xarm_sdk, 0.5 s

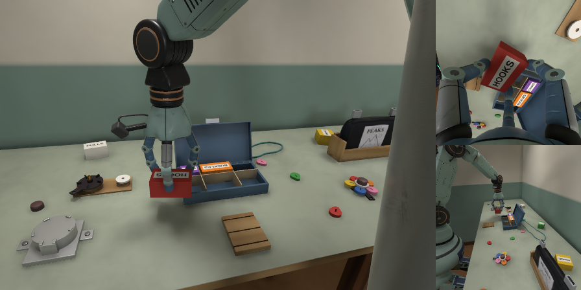R 361 245 95, 0 -1 -100, 97 -26 0, 67, tips 0 -43 147, 34 22 150, -35 21 151. Base. Camera -95 313 386, 84 -31 -44, -33 -94 4
arm.set_servo_cartesian([360.8, 245.3, 95.4, 180.0, 0.5, 75.1])
arm.set_gripper_position(399)
arm.move_thumb(0.0, -43.1, 147.0)
arm.move_index(34.0, 22.0, 150.0)
arm.move_middle(-34.6, 21.1, 150.8)
base.move(0.0, 0.0, 0.0)

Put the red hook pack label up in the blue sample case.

arm.set_servo_cartesian([389.6, 161.4, 97.3, 179.6, 1.2, 84.4])
arm.set_gripper_position(311)
arm.move_thumb(0.0, -32.2, 145.1)
arm.move_index(33.2, 16.3, 149.7)
arm.move_middle(-34.0, 14.2, 150.3)
